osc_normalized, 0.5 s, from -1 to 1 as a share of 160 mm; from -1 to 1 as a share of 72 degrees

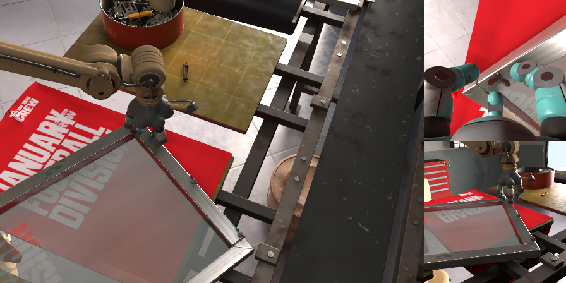R 734 -160 51, -1 0 -100, -80 -60 0, 45, tips 0 -33 119, 29 16 120, -28 16 120. Camera 542 -850 1001, 27 52 -81, 92 -39 6

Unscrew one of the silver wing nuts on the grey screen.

[-0.003, -0.013, 0.006, -0.005, -0.007, -0.065, 0.74, 0.000, 0.067, 0.002, -0.058, -0.038, 0.009, 0.061, -0.039, 0.010]
